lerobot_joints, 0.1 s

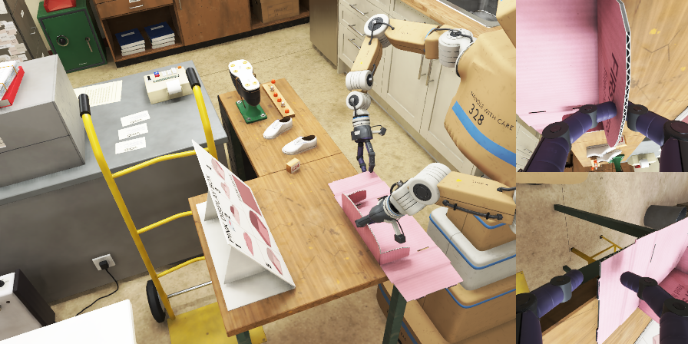R joints 80 75 -113 117 -24 12 40, 320 -248 11, 18 69 -70, 1 71 71, 38, tips 0 -28 146, 0 27 147. L joints 95 17 -100 82 -51 11 -20, 472 25 90, 11 -51 -86, 99 4 10, 0, tips 0 21 144, 0 8 140. Torso joints 455. Base. Camera 930 716 1026, -17 -73 -67, -94 31 -10
{"right_j1.pos": 79.8, "right_j2.pos": 75.5, "right_j3.pos": -113.5, "right_j4.pos": 117.2, "right_j5.pos": -23.6, "right_j6.pos": 11.6, "right_j7.pos": 40.0, "right_grip.pos": 30, "right_thumb_x.pos": 0.0, "right_thumb_y.pos": -27.6, "right_thumb_z.pos": 146.0, "right_index_x.pos": 0.0, "right_index_y.pos": 26.6, "right_index_z.pos": 146.9, "left_j1.pos": 95.3, "left_j2.pos": 17.4, "left_j3.pos": -100.0, "left_j4.pos": 82.0, "left_j5.pos": -50.6, "left_j6.pos": 10.7, "left_j7.pos": -20.4, "left_grip.pos": 0, "left_thumb_x.pos": 0.0, "left_thumb_y.pos": 20.7, "left_thumb_z.pos": 144.0, "left_index_x.pos": 0.0, "left_index_y.pos": 7.8, "left_index_z.pos": 139.5, "t1.pos": 454.8, "forward.pos": 0.0, "left.pos": 0.0, "turn_left.pos": 0.0}

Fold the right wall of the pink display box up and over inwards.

{"right_j1.pos": 79.9, "right_j2.pos": 75.3, "right_j3.pos": -113.3, "right_j4.pos": 117.3, "right_j5.pos": -23.8, "right_j6.pos": 11.4, "right_j7.pos": 40.4, "right_grip.pos": 30, "right_thumb_x.pos": 0.0, "right_thumb_y.pos": -27.7, "right_thumb_z.pos": 145.9, "right_index_x.pos": 0.0, "right_index_y.pos": 26.9, "right_index_z.pos": 147.0, "left_j1.pos": 94.6, "left_j2.pos": 17.0, "left_j3.pos": -100.5, "left_j4.pos": 81.3, "left_j5.pos": -50.6, "left_j6.pos": 11.0, "left_j7.pos": -20.8, "left_grip.pos": 0, "left_thumb_x.pos": 0.0, "left_thumb_y.pos": -2.6, "left_thumb_z.pos": 133.7, "left_index_x.pos": 0.0, "left_index_y.pos": 30.7, "left_index_z.pos": 122.1, "t1.pos": 454.3, "forward.pos": 0.1, "left.pos": 0.1, "turn_left.pos": 0.0}
